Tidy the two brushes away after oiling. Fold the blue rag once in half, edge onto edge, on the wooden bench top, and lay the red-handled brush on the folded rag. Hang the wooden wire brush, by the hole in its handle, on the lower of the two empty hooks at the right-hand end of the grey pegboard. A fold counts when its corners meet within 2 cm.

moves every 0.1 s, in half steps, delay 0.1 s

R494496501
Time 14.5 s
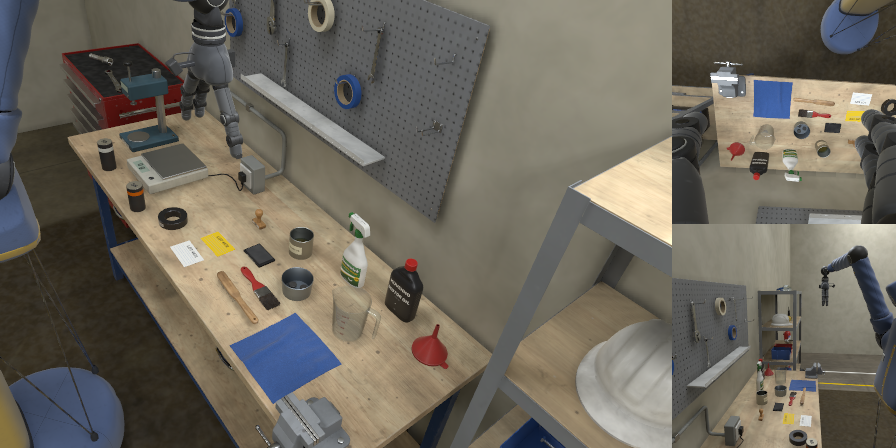C537 R452630488499600500437499577152t500408677i515590678m485590678e351551544

hold
hold
R496498499
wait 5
R496500502t500501500i500499500m500499500
R505516503t500509500i500491500m500491500e512504497
R515536506t500512500i500488500m500488500e518506498
R529562508t500511499i500489499m500489499e541518515
R537584510t500508499i500490499m500490499e566534532
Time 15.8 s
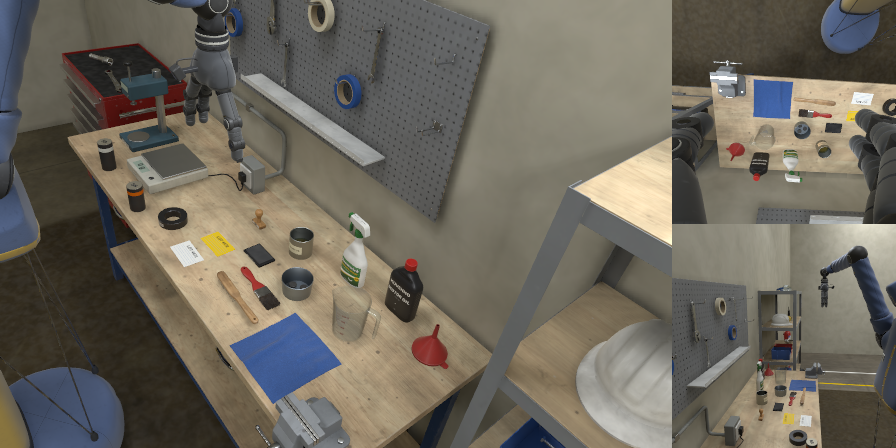C537 R455635489499600500437499577138t500419677i515579679m485579679e354553545

R545598513t500506500i500489500m500489500e577544537
R547600514t500506500i500488500m500488500
R545598513t500506500i500488500m500488500
R542596510t500507500i500488500m500488500
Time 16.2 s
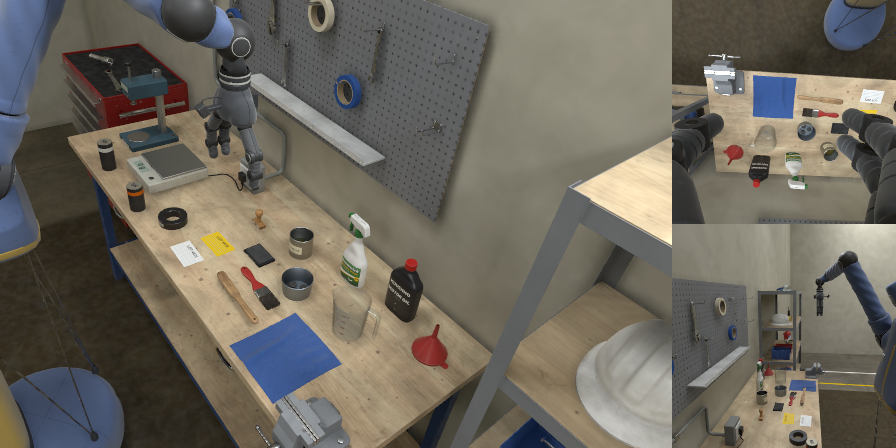C537 R464654491498600500437499578119t500426677i515567678m485567678e365559551

R542598510t500508500i500488500m500488500
R543600511t500509500i500488500m500488500
R545600513t500509500i500488496m500488496
R547600514t500509500i500488491m500488491
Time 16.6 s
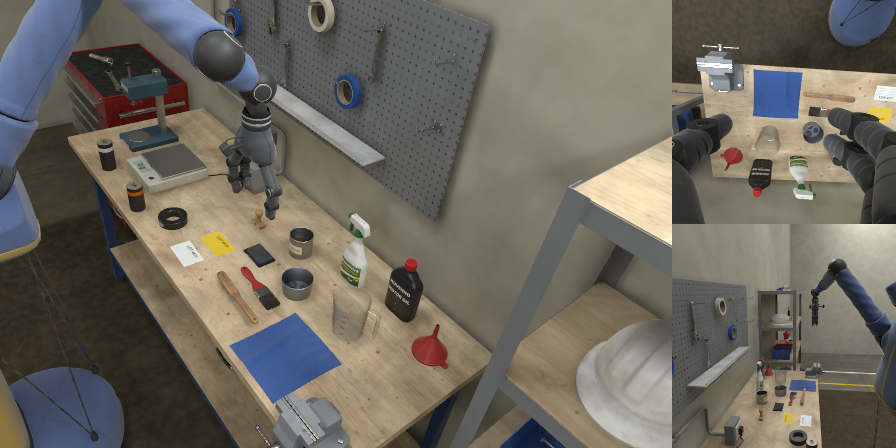C537 R474675493498600500437499578094t500436677i515552678m485552678e380569556

R547600514t500510500i500487484m500487484e571556504
R545600513t500510500i500488487m500488487e568556502
R545600513501498496500t500511494i500489492m500489492e569560500
R545598513t500512488i500491497m500491497e569564500
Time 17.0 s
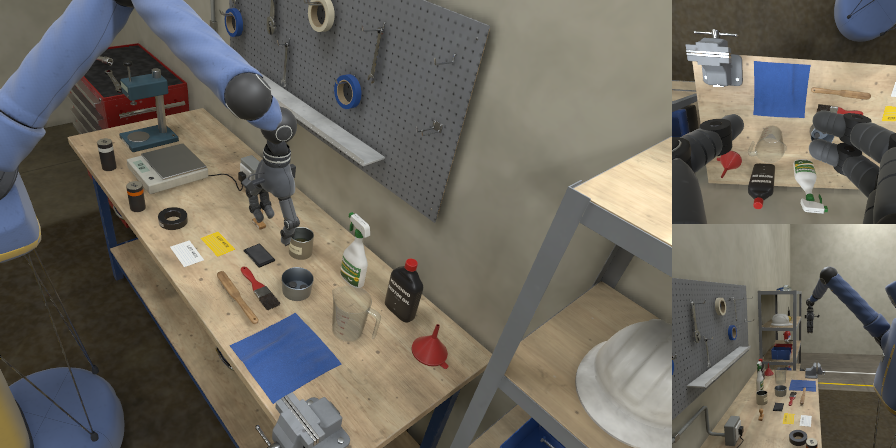C537 R485697495498600500437499578064t500448677i515535663m485535663e394580558

R547600514t500512484e570566496
R548600512t500512488e570572496
R547598514500500497500t500509494e569584503
R545596513t500507498
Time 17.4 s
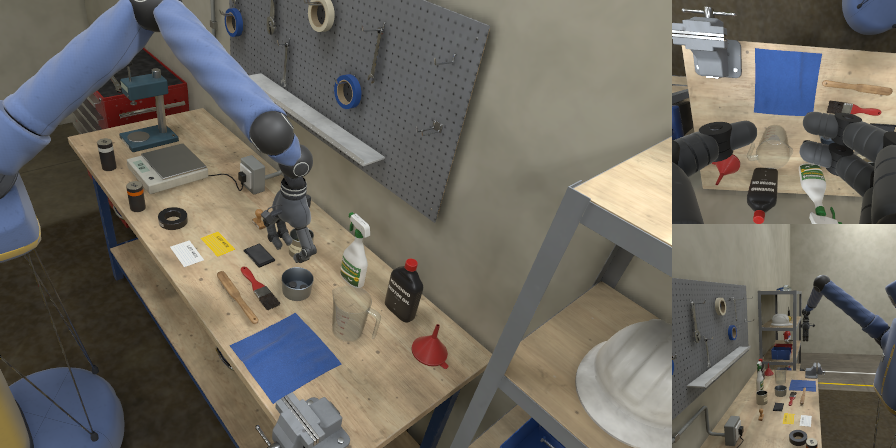C537 R495719498499600500436499577039t500465661i515526660m485526660e407593558

R546596515t500503501
R545596513t500496502i500497499m500497499
R547600514t500502500i500499500m500499500
R548598512
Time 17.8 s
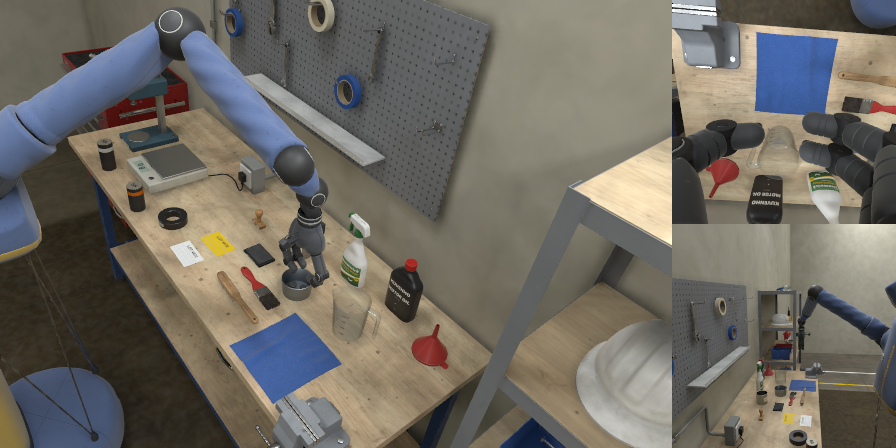C537 R505741500499600500436499577033t500470660i515525660m485525660e418609558

R548598515i500501500m500501500
R547598514i500501500m500501500
R548600515
R547600514
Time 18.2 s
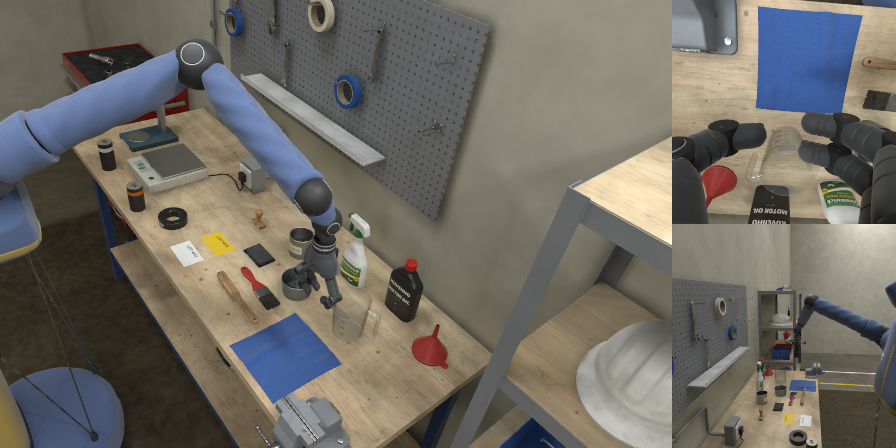C537 R516762503499600500436499577030t500472659i515525660m485525660e429625555

R547596514
R542588513
R533568512
R523546509501500496500
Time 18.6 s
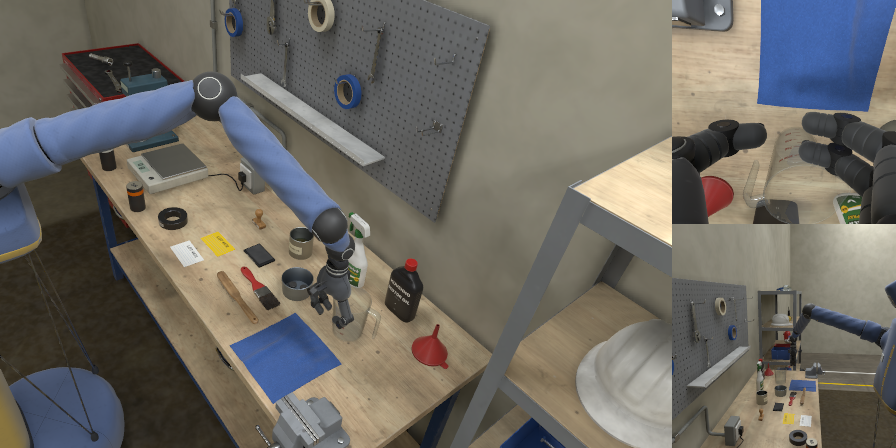C537 R526784505499600500436499577031t500472659i515525660m485525660e437642550

R510520507
hold
R496494502
hold
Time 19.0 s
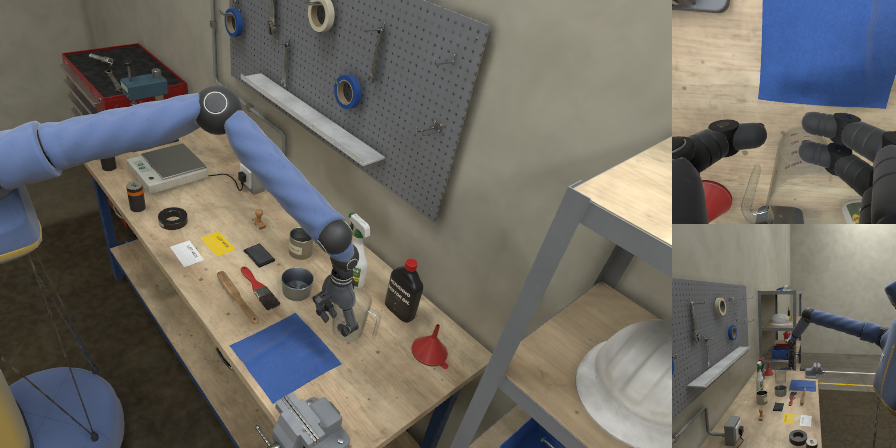C537 R529791506500600500437500577031t500472659i515525660m485525660e439648549

hold
hold
hold
R494494501
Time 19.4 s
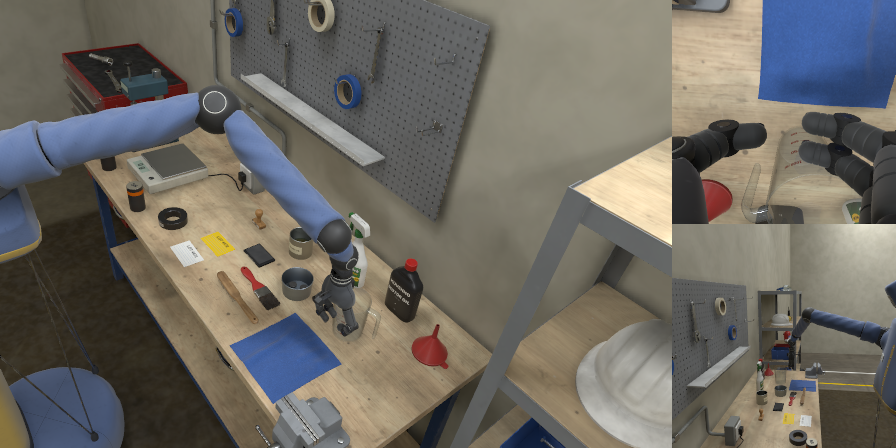C537 R529791506500600500436500577031t500472659i515525660m485525660e439648549

R494492501
hold
hold
hold
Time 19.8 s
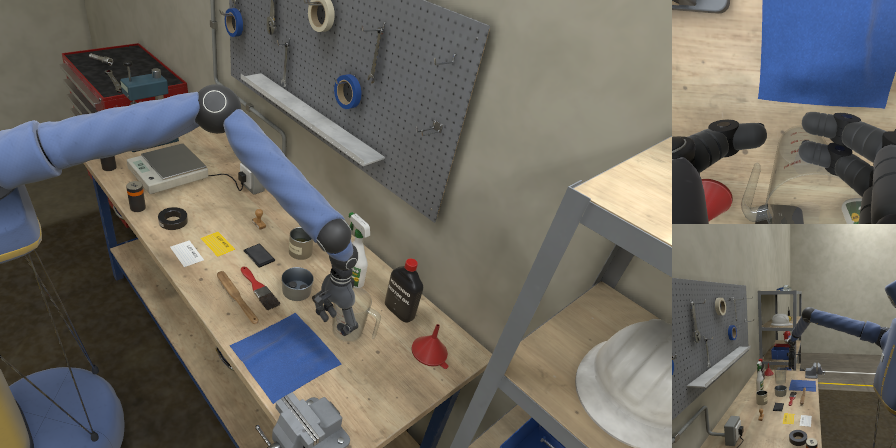C537 R529790506500600500436500577031t500472659i515525660m485525660e439647549

R501514496
R504534491500502500500
R509560484500504500500
R514578480500504500500
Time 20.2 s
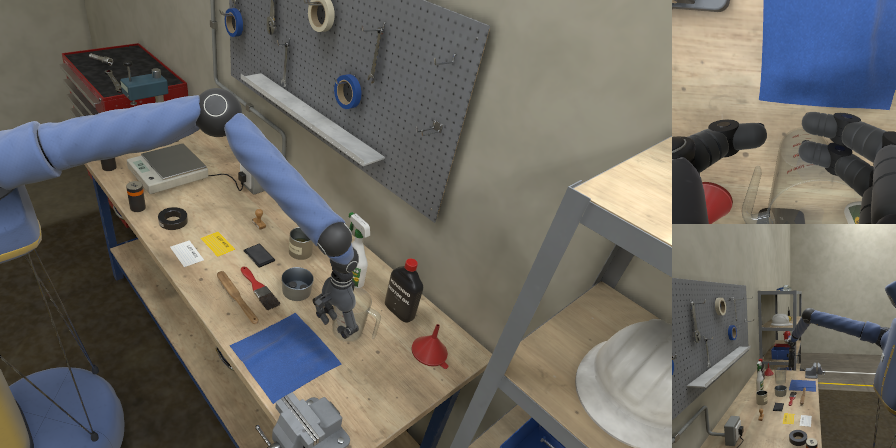C537 R530794505500600500437500578031t500472659i515525660m485525660e440650547

R517590476501506498500e528602454
R517590476501506498500e523620460
R511580481e518614471
R505564489501502498500e512592469
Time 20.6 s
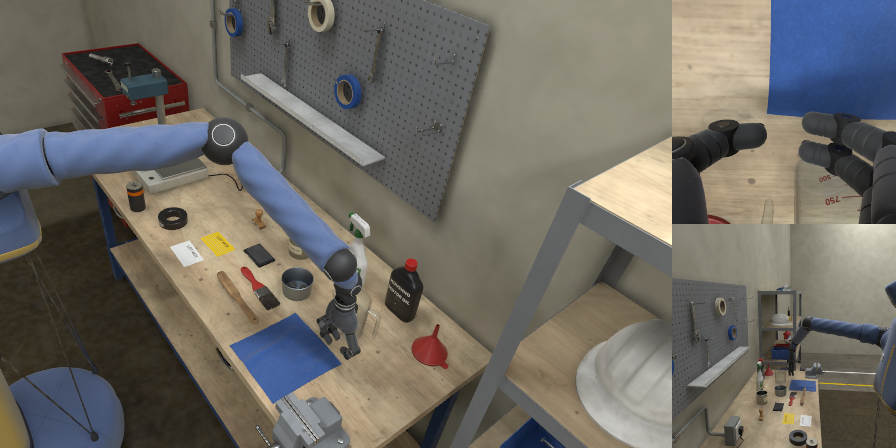C537 R534812500499600500440500580031t500472659i515525660m485525660e445668541

R499546494
R497538498e506558475
R497528500e503556482
R497520500e502548484
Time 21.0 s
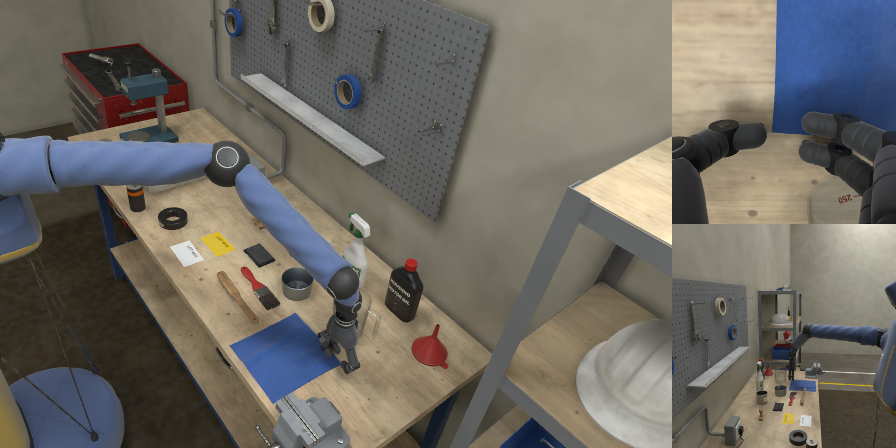C537 R535824498499600500441499581031t500472659i515525660m485525660e446681539

R496510502e502534484
hold
Ri500501502m500501501
hold
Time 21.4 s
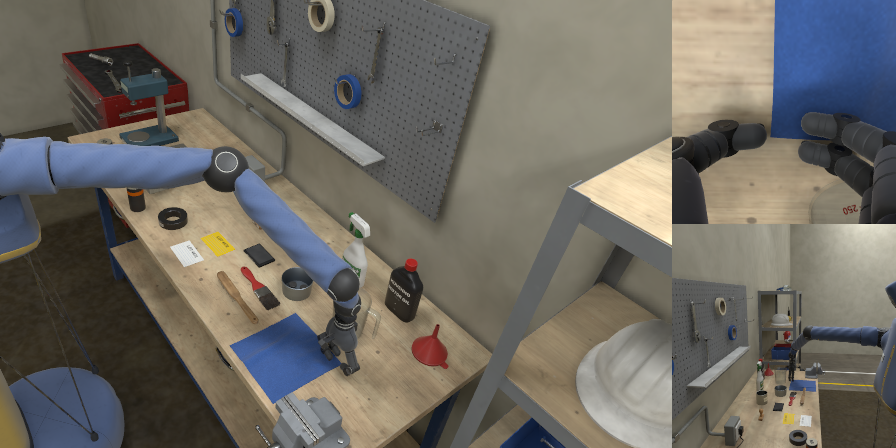C537 R535826498500600500441500581030t500472658i515525659m485525659e446685539

R494508501t500504501i500498502m500497501
Rt500505501i500497502m500496501
R493508503i500497502m500496501
R492508504t500503501i500497502m500496501
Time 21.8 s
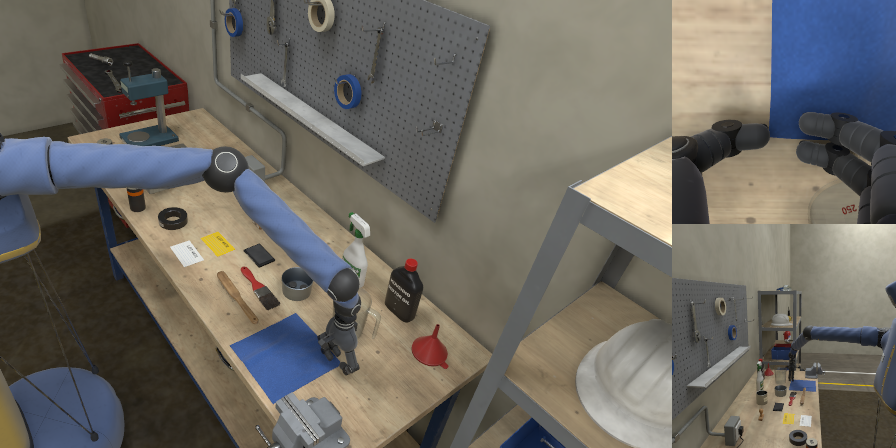C537 R535826499500600500441500581024t500476658i515522659m485522659e446685539

R492508504t500502501i500497502m500496501
R492508504t500503501i500497502m500496501
R492508504i500496501m500496500
R492508504t500503500i500496501m500496500
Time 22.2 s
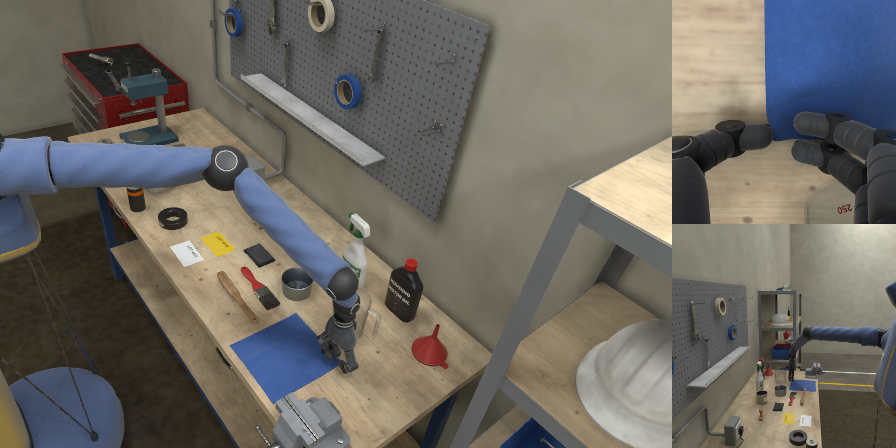C537 R535826500500600500441500580016t500479658i515517659m485518660e446684540

R491508506t500503501m500496501
R491508506t500503501i500497502m500496501
R492508504t500503501i500497502m500496501
R492508504t500504501i500497502m500496501
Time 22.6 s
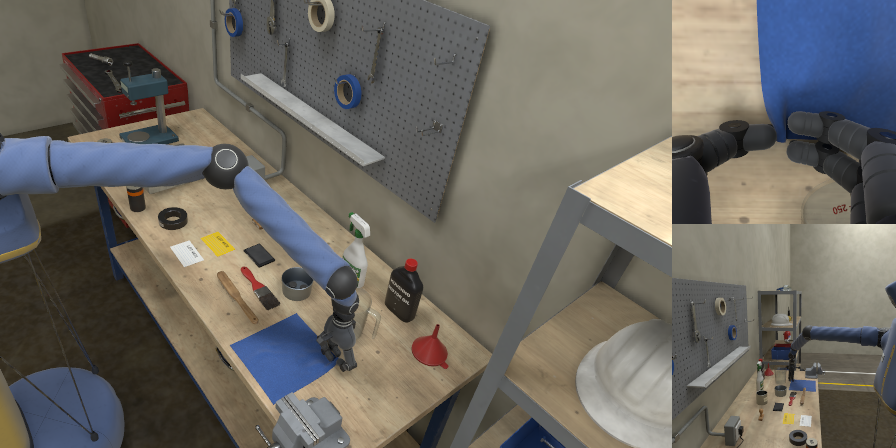C537 R534826500500600500441500580008t500482658i515512659m485513659e445684541

R492508504t500504501i500497502m500496501
R491508506t500504501i500497502m500496501
Rt500504501i500497501m500496501
R493508503t500504501i500497501m500496501
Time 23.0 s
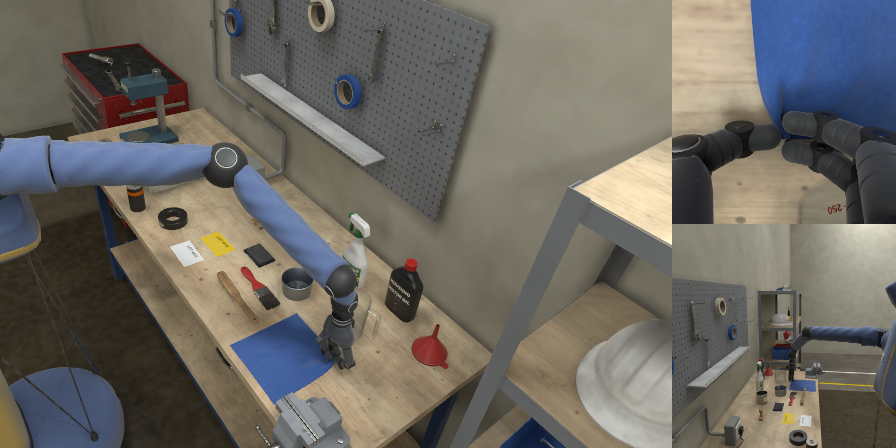C537 R533826501500600500441500581000t500487658i515507659m485508659e445684542

Ri500497501m500496501
Rt500503501i500501501m500496501
Rt500501500i500500501m500499500
Rt500506497i500495498m500496498
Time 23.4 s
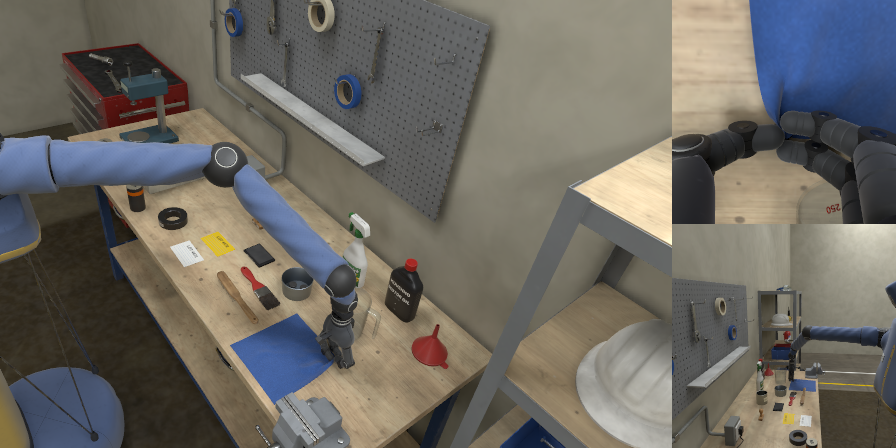C537 R533826501500600500441500580000t500489658i515506659m485504659e445684543

R494506501t500511494i500491496m500493495
R493496503t500512493i500490495m500492495
R492484504
R491474506
R491468506t500511493i500489495m500493496
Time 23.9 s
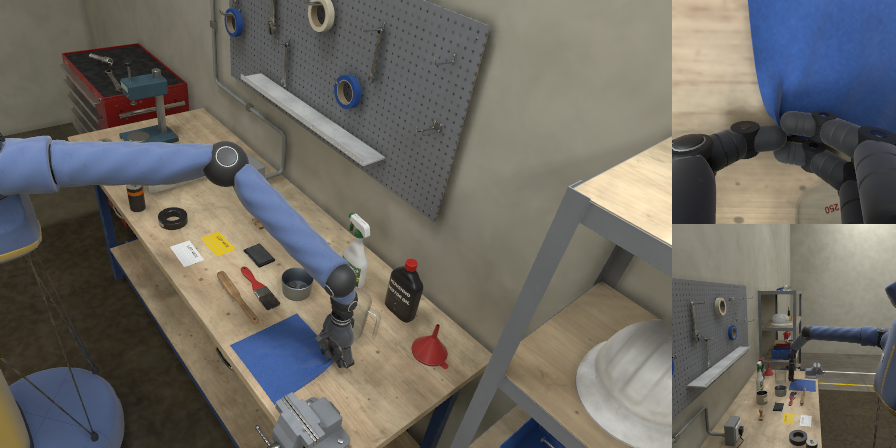C537 R533825502500600500441500581000t500491657i515506658m485501658e445683544

R490468507
R489466509
R486460517
R479454527
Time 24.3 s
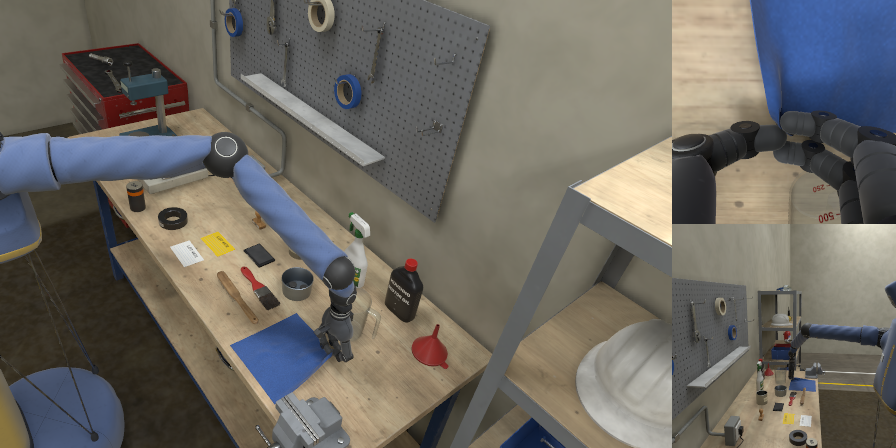C537 R532819503500600501441500581000t500491657i515506659m485501658e444678547

R472452536
R466454544
R459462547
R457470550
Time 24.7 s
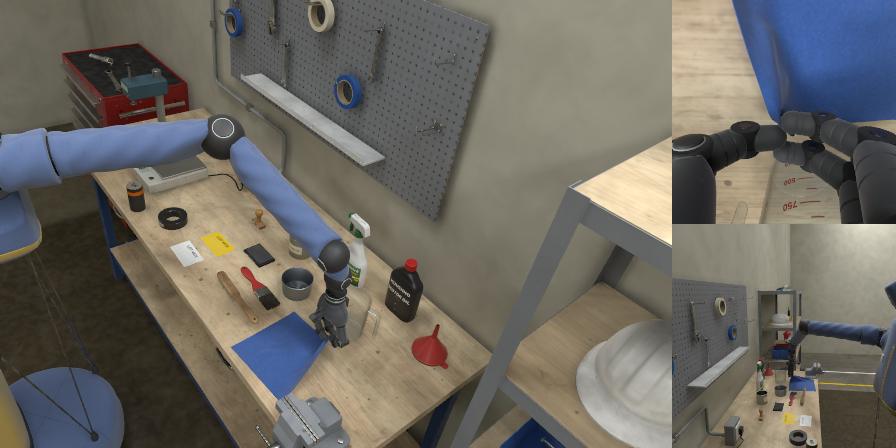C537 R526809511501600501441500581000t500491657i515506659m485501658e438667560

R460480545
R468486534
R482492519
hold
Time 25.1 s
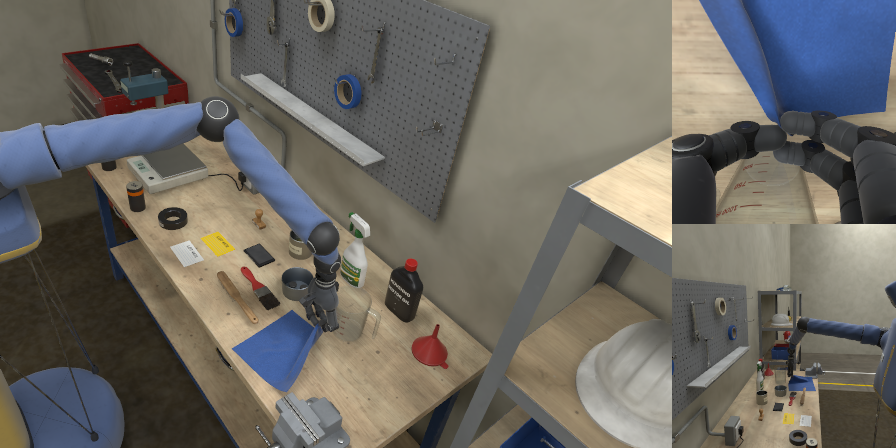C537 R519806519500600500441500581000t500491657i515506659m485501658e434663568

hold
hold
hold
hold
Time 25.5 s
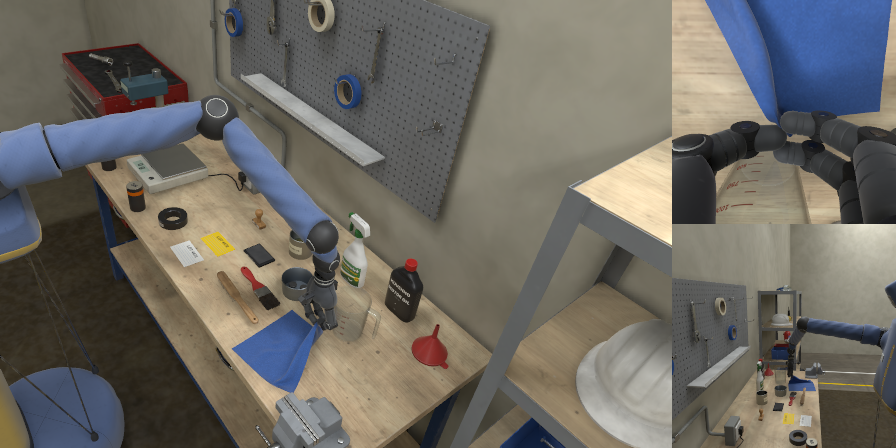C537 R519806520500600500441500581000t500491657i515506659m485501658e434663568

R494494501
R494494501
hold
hold
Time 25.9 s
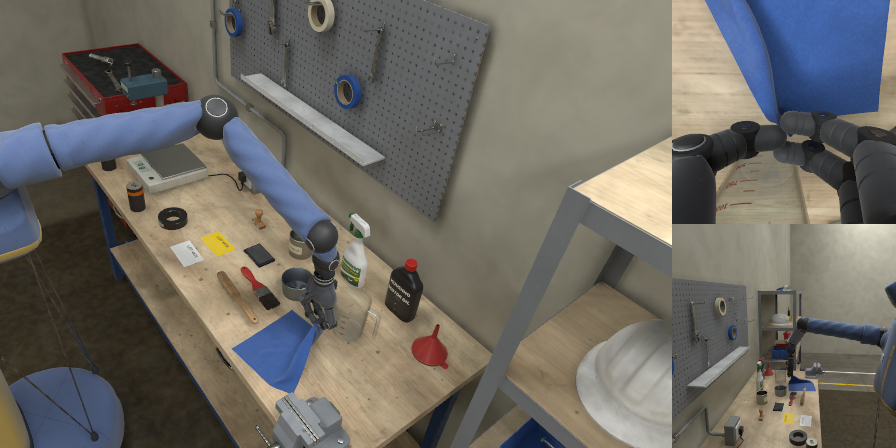C537 R518806520500600500441500581000t500491657i515506659m485501658e434663569

hold
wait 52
R490500510502494497500
R483504520505488493500
R474510536508482489500
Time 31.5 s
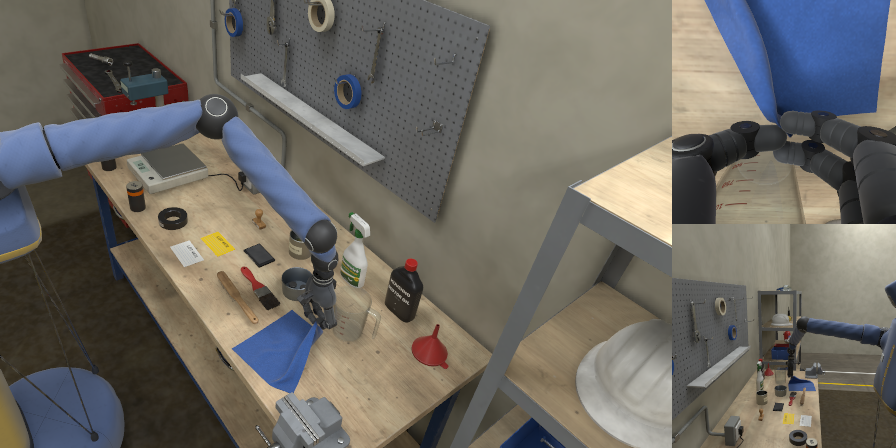C537 R518806521501600502439499579000t500491657i515506659m485501658e434663569

R469514544512478487500
R465516549513476485500
R466516547512476487500
R470520542510480490500
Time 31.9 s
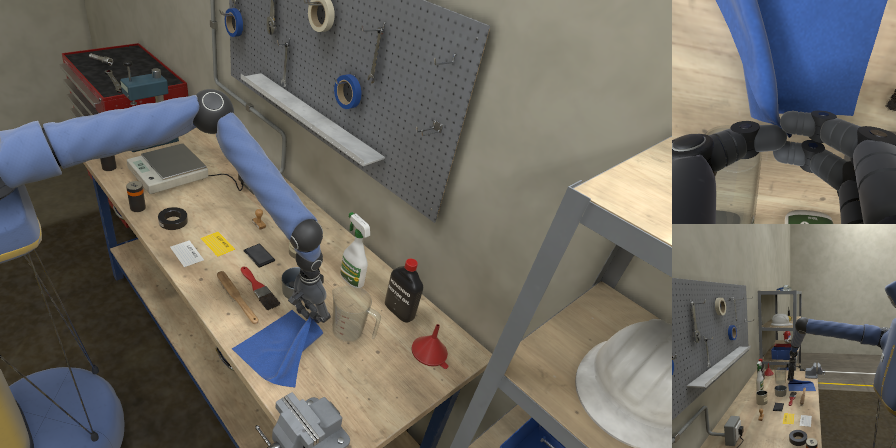C537 R511810532511599512425500567000t500491657i515506659m485501658e429664579

R473522535507486493500
R474522526
R477522523
R477522523501500498500
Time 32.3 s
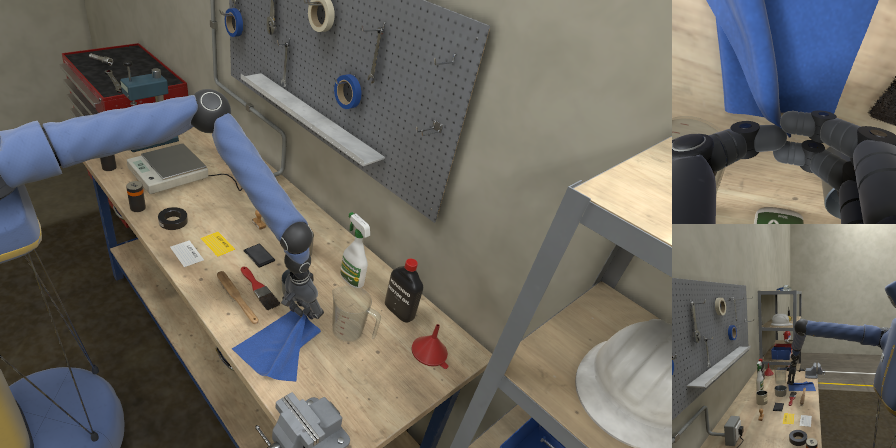C537 R506816538513598516421500562000t500491657i515506659m485501658e426667583

R478524521
R477522518
R481518516
R487508511
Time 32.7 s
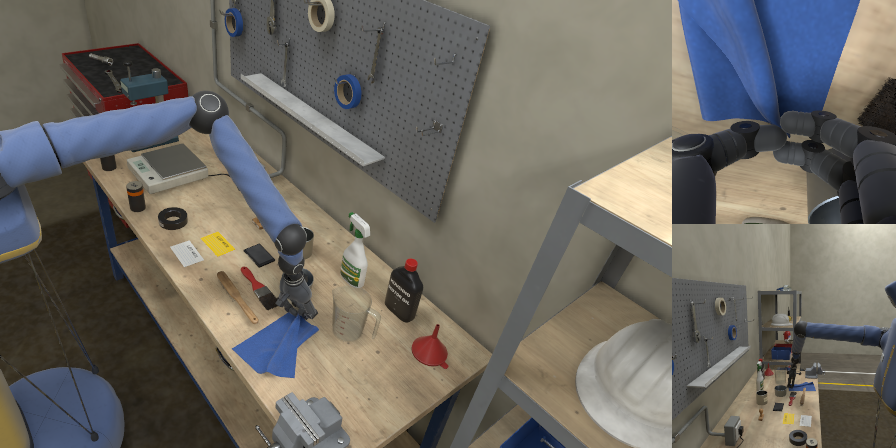C537 R503820542513598516421500562000t500491657i515506659m485501658e425669586

hold
hold
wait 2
R496498502t500506495i500495497m500500498
R495498504t500493501i500508500m500510500
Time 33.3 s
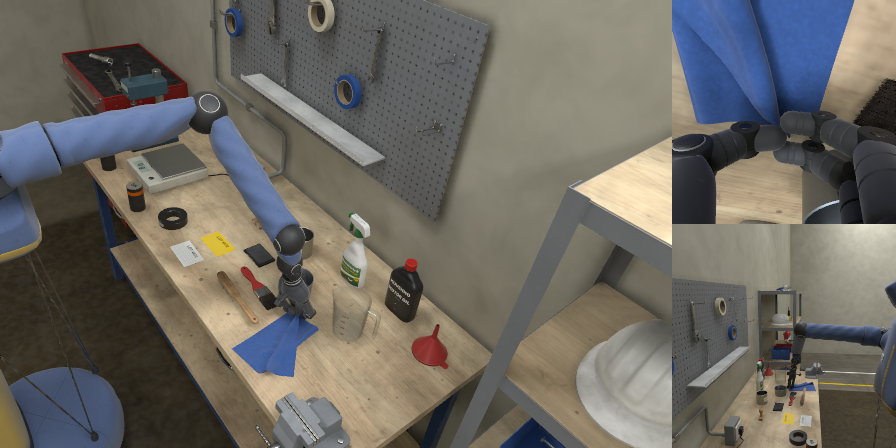C537 R502821542513598516421500562000t500491657i515506659m485501658e424670587

R495496504t500484502i500516501m500516501
Rt500483504i500518502m500521503
R494496501t500488502i500513501m500516502
R493496503t500495500
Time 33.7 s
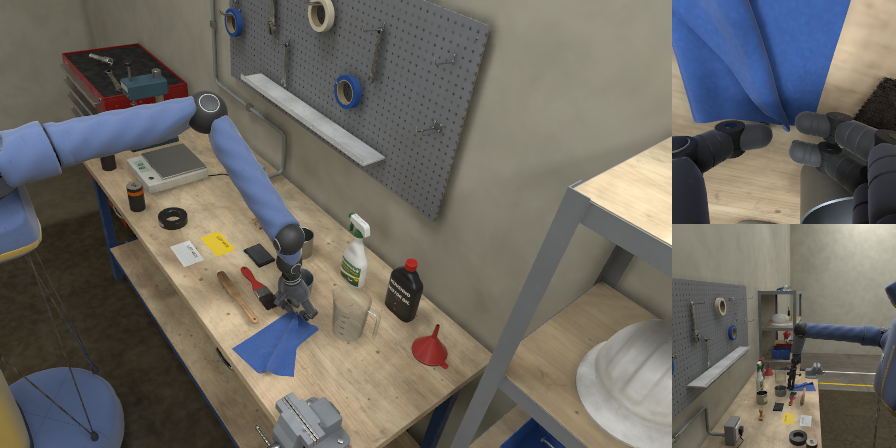C537 R502821543513598516421500562022t500476660i515521660m485519660e424670587

R493494503
R496478502t500500499
R497462498
R495446489
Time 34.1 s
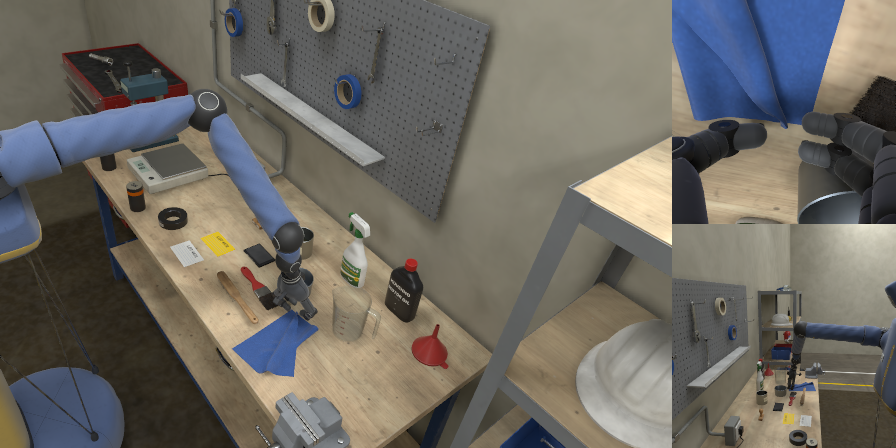C537 R501819543513598516421500562030t500473659i515525660m485525660e423669588

R495440477499498502500e507464483
R497436456497492500500
R499442436496484502500
R501464422493476503500
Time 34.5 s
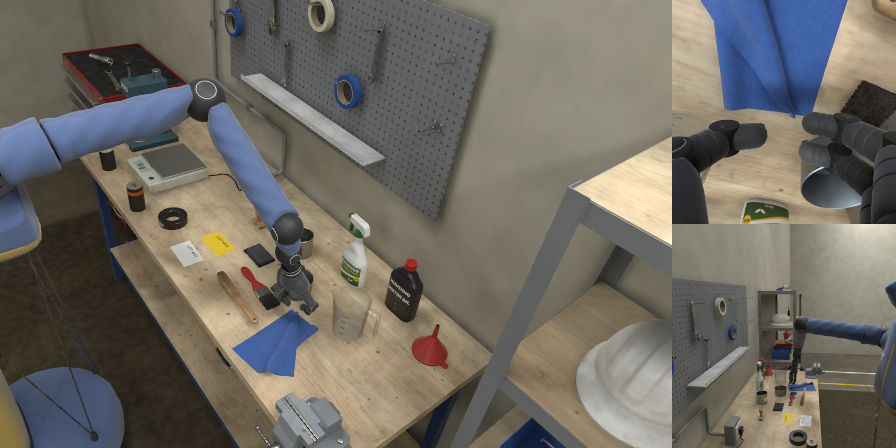C537 R501807537513598515419501559030t500473659i515526660m485525660e423661587

R507486421492468504500
R508498420490464503500
R510498421490464503500
R507496421490464503500
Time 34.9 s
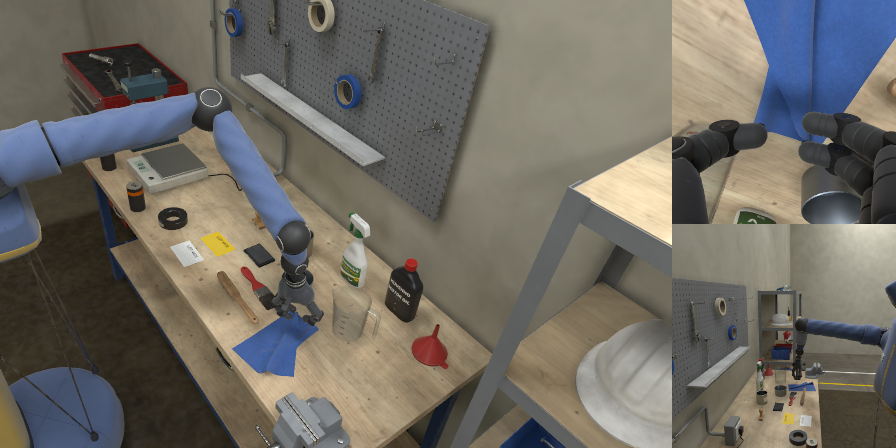C537 R503805520507599512408502538030t500473659i515526660m485525660e428663579

R507494421489466502500
R505496420489466502500
R507498421490464503500
R507496424490466503500
